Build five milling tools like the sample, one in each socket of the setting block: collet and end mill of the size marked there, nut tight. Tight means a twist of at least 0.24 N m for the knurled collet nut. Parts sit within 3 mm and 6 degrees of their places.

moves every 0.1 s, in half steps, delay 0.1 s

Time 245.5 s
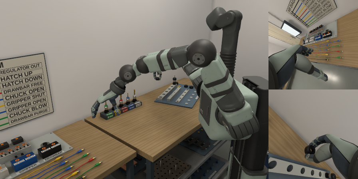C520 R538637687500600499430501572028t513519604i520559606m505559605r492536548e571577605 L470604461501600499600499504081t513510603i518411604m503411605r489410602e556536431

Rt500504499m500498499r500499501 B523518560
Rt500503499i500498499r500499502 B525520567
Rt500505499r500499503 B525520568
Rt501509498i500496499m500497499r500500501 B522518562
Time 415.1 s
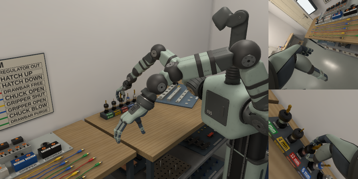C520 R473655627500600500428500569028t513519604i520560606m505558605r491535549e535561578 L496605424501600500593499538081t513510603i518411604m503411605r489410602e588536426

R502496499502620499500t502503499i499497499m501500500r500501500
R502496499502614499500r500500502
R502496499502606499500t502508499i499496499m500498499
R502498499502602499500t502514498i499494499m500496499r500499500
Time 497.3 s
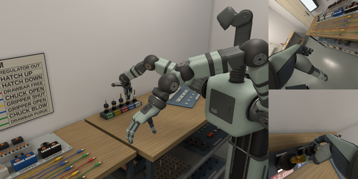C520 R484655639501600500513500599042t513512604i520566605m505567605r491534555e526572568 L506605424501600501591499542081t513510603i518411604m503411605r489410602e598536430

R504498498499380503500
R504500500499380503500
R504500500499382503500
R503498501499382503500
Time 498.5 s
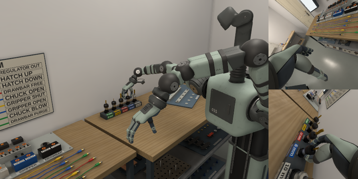C520 R484656639500600501411500455032t513516605i520560605m505561605r491534555e552595605 L506605424501600500591499542081t513510603i518411604m503411605r489410602e598536430

R504498496500522500500t502527491i499488497m499489496
R504496496500542500500t503531488i498484495m499487495r500500497
R504496496497552499500t504526490i498485495m499489496
R504494496499564498500t504524492i498484496m500488497r500500498e452398444
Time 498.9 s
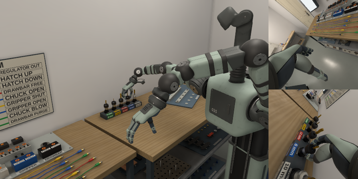C520 R484656639499600501407500463025t511521604i520560605m505558604r491534553e551591604 L506605424501600500591499542081t513510603i518411604m503411605r489410602e598536430

R504494498500578500500t504520494i499487497m500491498r500500498
R504494498503588501500t504516496i499490498m500493498r500500498
R504496498502600499500t504512498i499493499m500496499r500500498
R503496496501610497500t503508498i499495499m500497499r500501498
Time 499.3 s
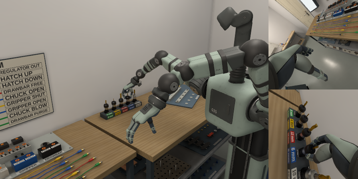C520 R484656639500600500401500516026t512520604i520559605m505558605r491534551e541571590 L506605424501600500591499542081t513510603i518411604m503411605r489410602e598536430

R501496497501618497500t502506499i500496499m500499500r500501498
R501496497502620499500t502504499i500497499
R500496500502618499500t502503499m501500500r500501500
R498496501502620499500r500500501
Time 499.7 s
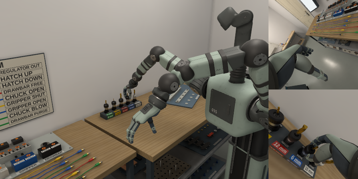C520 R484656639500600500443500582028t512519604i520560605m505558605r491535548e533564573 L506605424501600500591499542081t513510603i518411604m503411605r489410602e598536430

R498496501502620499500t502507499i499496499m500498499
R498498501502620499500t503513498i499494499m500496499
R500498500500608500500t503519496i499491499m499493498r500501499
R500498500500588500500t504518496m500494498
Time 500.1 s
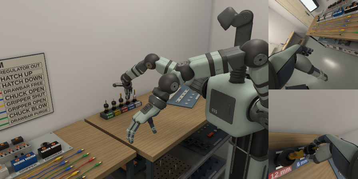C520 R484656639501600501525499597028t511518604i520559605m505558605r491535549e524576568 L506605424501600500591499542081t513510603i518411604m503411605r489410602e598536431

R500498500500560500500t502507499i500497499m500498499
R500498500501532502500t501499500i500501499m501500500r500499501
R503498501499514503500t502498500m500501500
Ri500501500
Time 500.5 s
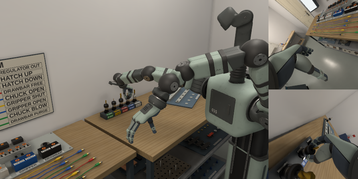C520 R484656639501600501565498576028t509518604i520559605m505559605r491536548e522592571 L506605424501600500591499542081t513510603i518411604m503411605r489410602e598536431

Rt502499500i500502500m500501500
Rt501498500i500503500m500502500
Rt501495500i500505500m500506500r500500501
Rt501496500i500505500r500499503
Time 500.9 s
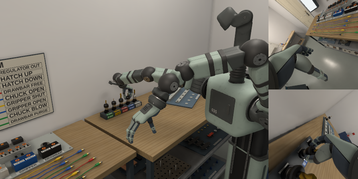C520 R484656639501600500566499575033t511515604i520561605m505560605r491535549e522593571 L506605424501600500591499542081t513510603i518411604m503411605r489410602e598536430

Rt501498500r500499504
R504498498500492500500r500499504
R504498496500466500500r500500503
R505496493500436500500
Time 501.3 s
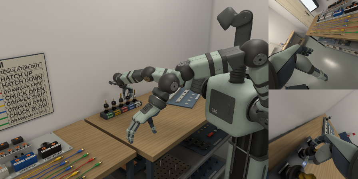C520 R484656639501600500565499576041t512512604i520566605m505566605r491534553e522592571 L506605424501600500591499542081t513510603i518411604m503411605r489410602e598536430

R505494493498410501500
R505496497498392501500e533402495
R506498499499384503500
R504498500499382503500
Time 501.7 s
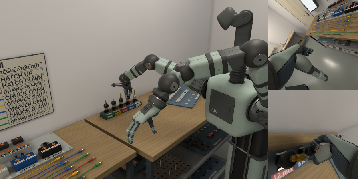C520 R484655639501600500500500600041t512512604i520566605m505566605r491534555e528568569 L506605424501600501591499542081t513510603i518411604m503411605r489410602e598536430

R502500499499382503500
R502500499499382503500
R504498500499380503500
R503496501499382503500
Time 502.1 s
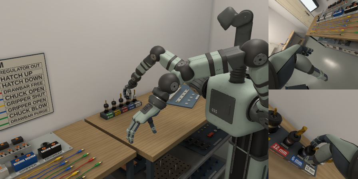C520 R484656638501600500432500573041t512512604i520566605m505566605r491534555e535563577 L506605424501600501591499542081t513510603i518411604m503411605r489410602e598536431

R504498500499388503500
R504500500499396503500t500501500
R504500500501408502500t500505500i500496500m500496500
R504502500500420500500t500505500m500495500e554608573
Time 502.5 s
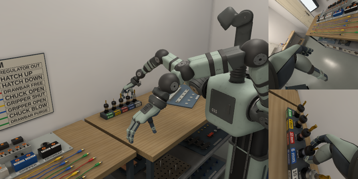C520 R484655638499600500400499502041t512512604i520566605m505566605r491534555e544574594 L506605424501600501591499542081t513510603i518411604m503411605r489410602e598536430

R504500498500434500500t500505500i500496500
R504498500501448502500t500504500i500496500m500496500
R505496502501468502500t500506499i500499500m500498499
R505496497500498500500t501517496i499494499m500494498r500500498
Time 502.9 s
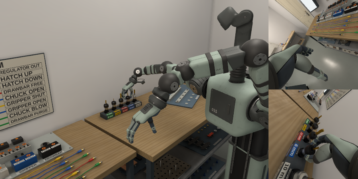C520 R484656639499600501411500454032t513516605i520561605m505561605r491534555e552595605 L506605424501600500591499542081t513510603i518411604m503411605r489410602e598536430

R504496496499526498500t503528491i499488497m499489496
R504496496499546498500t503529489i498485496m499487495r500500498
R504496496500556500500t504528489i498483495m499485495r500500498
R505496497500566500500t504524491i498485496m500487496r500500498
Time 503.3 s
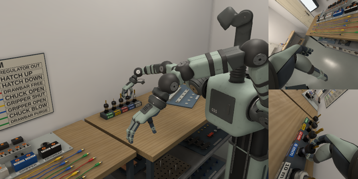C520 R484656639500600500406500465025t512521604i520560605m505558604r491534553e550590603 L506605424501600500591499542081t513510603i518411604m503411605r489410602e598536430

R504496498500580500500t503520493i499488497m500490497r500500498
R504496498500592500500t503516496i499491499m501493498r500500498e461418426
R504496498502602499500t503511498i499494499m500495499r500500498
R504496498501612497500t502508498i499496499m500497499r500501498
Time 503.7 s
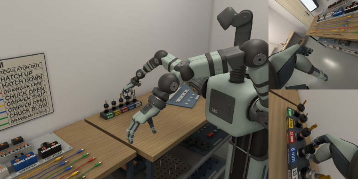C520 R484656639500600500402500520026t512520604i520559605m505558604r491534551e541570589 L506605424501600500591499542081t513510603i518411604m503411605r489410602e598536430

R503498496501618497500t502506499i500497499m500498499r500501498
R501498497502618499500t501504500i500498500m500499500
R499496498502620499500t502506499i500496499r500501500
R500496500502620499500t502511498i499494499m500496499r500501500
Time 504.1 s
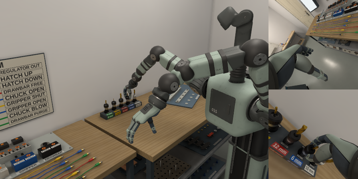C520 R484656639500600500447500585028t512519604i520560605m505558605r491535548e533563573 L506605424501600500591499542081t513510603i518411604m503411605r489410602e598536430

R500498500502620499500t503510498i499495499r500501499
R500498500502618499500t503509498i499496499m500497499
R501498497500606500500t503508498i499497499
R502498499498584501500t503506499i500498500m500498500
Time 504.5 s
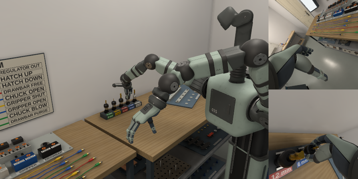C520 R484656639501600501528499596027t511519604i520559605m505558605r491536547e524576568 L506605424501600500591499542081t513510603i518411604m503411605r489410602e598536430

R502498499498554501500t501502500i500499500m500499500
R502496499500528500500t500500501i501500500m501500500
Rt501500500i500501500m500501500
Rt501500500
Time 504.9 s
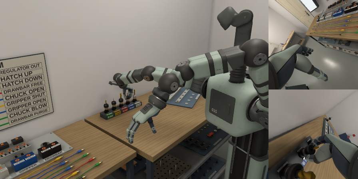C520 R484656639502600501566498575030t511517605i520560605m506559605r491536547e522593571 L506605424501600500591499542081t513510603i518411604m503411605r489410602e598536430

Rt501499500i500501500m500501500
Rt501497500i500503500m500502500
Rt501494500i500506500m500506500r500499502
Rt501496500i500505500m500506500r500499504
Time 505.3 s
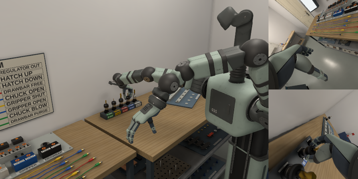C520 R484656639501600500566499575033t511516605i520561605m505561605r491536547e522593571 L506605424501600500591499542081t513510603i518411604m503411605r489410602e598536430

Rm500504500r500499504
R505498497499498503500r500499505
R504500498499476503500r500499504
R502500499500446500500r500499503
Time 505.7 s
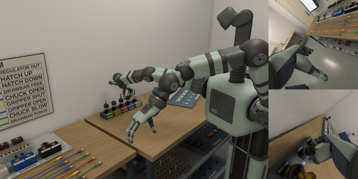C520 R484656639501600500566499575042t512512605i520566605m505566605r491535552e522592571 L506605424501600500591499542081t513510603i518411604m503411605r489410602e598536430

R504498498500416500500
R505496497500396500500r500500501e530398494
R505496497499386503500
R505498497499384503500
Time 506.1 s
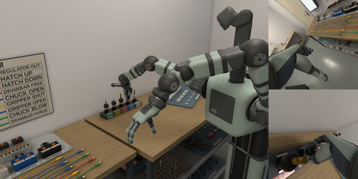C520 R484656639501600500506500600042t512512605i520566605m505566605r491534555e528569570 L506605424501600501591499542081t513510603i518411604m503411605r489410602e598536430

R504500498499382503500
R504500500499380503500
R504498500499380503500
R504498500499382503500
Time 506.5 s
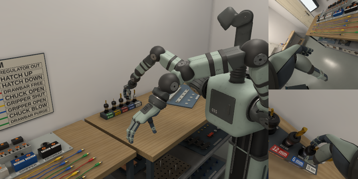C520 R484656638501600500437500577042t512512605i520566605m505566605r491534555e535563577 L506605424501600501591499542081t513510603i518411604m503411605r489410602e598536431

R503498501501386502500
R504500500501392502500
R504500500498402501500t500504500i500497500m500497500
R506500499498414501500t500505500i500495500m500495500
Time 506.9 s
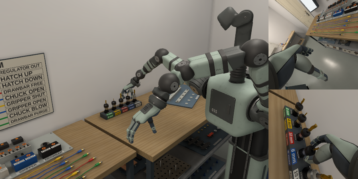C520 R484656638499600501400499499042t512512605i520566605m505566605r491534555e545577597 L506605424501600501591499542081t513510603i518411604m503411605r489410602e598536430

R504500500500426500500t500505500i500495500m500495500e551616562
R504498500503444501500t500505500i500495500m500495500
R505496497501462502500t500504499i500499500m500498499
R506496499500492500500t501513497i499496499m500495498r500500498
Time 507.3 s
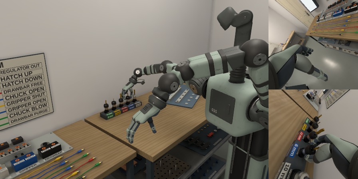C520 R484657639499600500410500456032t512516605i520561605m505561605r491534555e552593605 L506605424501600500591499542081t513510603i518411604m503411605r489410602e598536430

R505498497499520498500t502521494i499491498m500492497
R504498496499544498500t502523493i499489497m500491497r500500497
R504496496500556500500i499489497
R504496496500570500500i498488497m499490497r500500498
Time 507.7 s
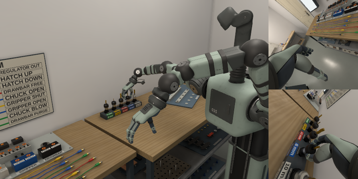C520 R484657639500600500407500463026t512520604i520560605m505559604r491534553e551590604 L506605424501600500591499542081t513510603i518411604m503411605r489410602e598536430

R502496499500584500500t504519495i498489498r500500498
R502496499500594500500t504517496i499491498m500492498r500500498
R504496498502602499500t504514497i499493499m500494499r500500498
R504496498502610499500t503511498i500495499m500496499r500501498
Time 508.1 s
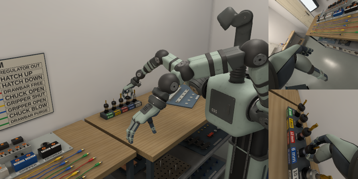C520 R484656639500600500402500520026t511520604i520559605m505558604r491534551e542570590 L506605424501600500591499542081t513510603i518411604m503411605r489410602e598536430

R501496497502614499500t503508498i499497499m500498499r500501498
R499496498501616497500t502505499i500497499
R499496498501616497500t502504500i499498500m500499500r500501500
R498496501502614499500t502507499i499496500m500497500r500500501
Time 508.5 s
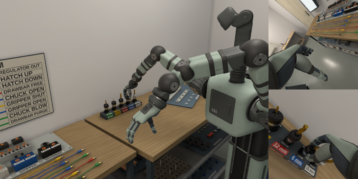C520 R484656639501600500446500584028t512519604i520560605m505559605r491535548e534564575 L506605424501600500591499542081t513510603i518411604m503411605r489410602e598536430

R500496500503600501500t503517496i499492498m500493498
R500498500501580502500t505527491i499487496m499488495
R499496498500552500500t506530489i499486496m499487495r500501499
R500496500500532500500t507531489i498485496m499486495
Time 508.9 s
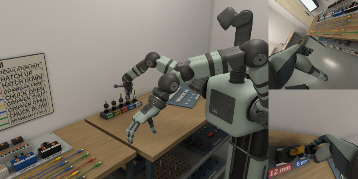C520 R484656639501600501512499599026t510519604i520558605m505558605r491535549e526572569 L506605424501600500591499542081t513510603i518411604m503411605r489410602e598536431

R500496500500534500500r500501498
R500496500498550501500t508530489
R500496500498560501500
R502496499501560502500
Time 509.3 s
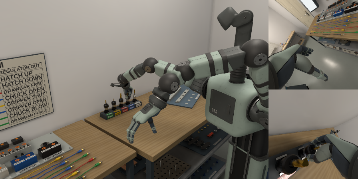C520 R484656639501600500544499590025t508520604i520557605m504558605r491536547e522584569 L506605424501600501591499542081t513510603i518411604m503411605r489410602e598536430

R502496499501544502500t512530488m500486494
R503496501498524501500
R504496500498512501500
Rt515529489
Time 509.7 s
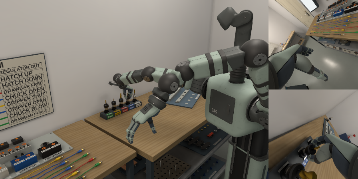C520 R484656639501600501565499576024t506521604i521557605m504557605r491536547e522593571 L506605424501600501591499542081t513510603i518411604m503411605r489410602e598536430

hold
Rt516530489i497485495
Rt513523493i497489497m500489496
Rt505508499i499496499m500496499
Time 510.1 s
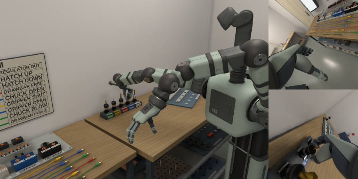C520 R484656639502600501566498575024t506521604i521557605m504557605r491536547e522594571 L506605424501600501591499542081t513510603i518411604m503411605r489410602e598536431

Rt499500500i500501500m500501500
Rt500500499
Rt501500500i500501500m500501500
R504496498t502500500i500501500m500501500
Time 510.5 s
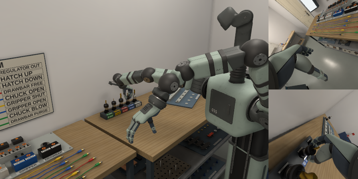C520 R484656639501600501566499575028t504518604i521559605m504559605r491536547e522594571 L506605424501600500591499542081t513510603i518411604m503411605r489410602e598536431

Rt502498500i500503500m500503500
Rt504494500i500506500m500507500r500499502
Rt506492500i499507500m501510500r500499504
Rt506495501i499504500m501506500r500499504
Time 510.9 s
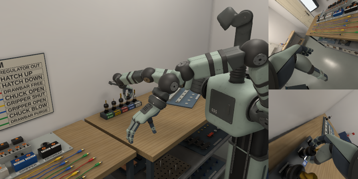C520 R484656639501600500566499575034t506515604i521562605m504563605r491536547e522594571 L506605424501600500591499542081t513510603i518411604m503411605r489410602e598536430

Rt504499501m501501500r500499505
Rm501498500r500499504
Rr500499503
Rt500501500r500500502
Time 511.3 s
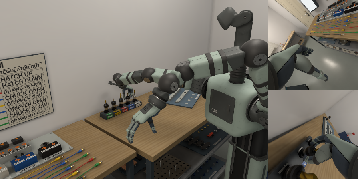C520 R484656639501600500567499575042t512511605i520566605m505567605r491534554e522594571 L506605424501600500591499542081t513510603i518411604m503411605r489410602e598536430

hold
Rr500500501
hold
R504498498500496500500
R504498496500482500500
R505498493501464502500
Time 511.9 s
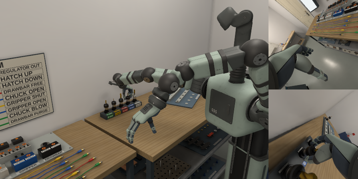C520 R484656639501600500565499576042t512512605i520566605m505567605r491534556e522594571 L506605424501600500591499542081t513510603i518411604m503411605r489410602e598536430

R505496493499446503500
R506496495500436500500
R505496497500440500500e517438494
R504498498501452502500t500502500i500498500m500498500
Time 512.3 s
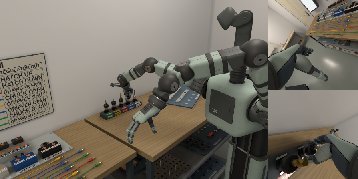C520 R484656638501600500531499595042t512512605i520566605m506567605r491534556e524579569 L506605424501600501591499542081t513510603i518411604m503411605r489410602e598536430

R502498499501472502500t500505500i500495500m500495500
R502498499500490500500i500495500m500495500
Rt500505500i500495500m500495500
Rt500505500i500495500m500495500
